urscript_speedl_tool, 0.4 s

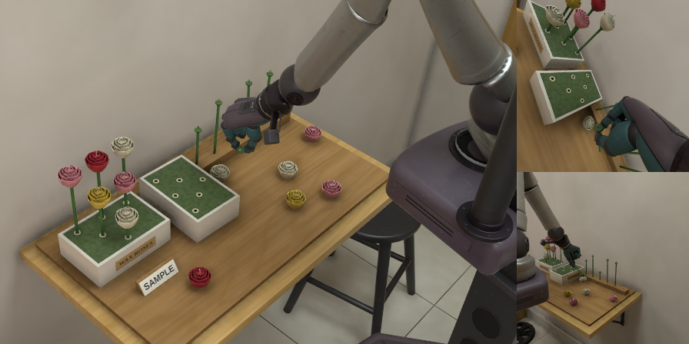R 34 925 1167, 10 96 26, -97 3 26, 0, tips 15 37 124, 16 54 126, 7 44 69, -10 41 61, -21 40 55. Base. Camera 1848, 5 65 76, 100 -7 0

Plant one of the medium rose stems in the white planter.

speedl(in_tool([0.039, 0.038, -0.069, 0.02, 0.66, -0.02]), a=5)
rq_move(255)
set_thumb([0.001, 0.010, -0.003])
set_index([0.002, -0.009, -0.002])
set_middle([0.000, 0.000, -0.007])
set_ring([0.000, 0.002, -0.006])
set_little([-0.001, 0.003, -0.006])
set_base([0.000, 0.000, 0.000])
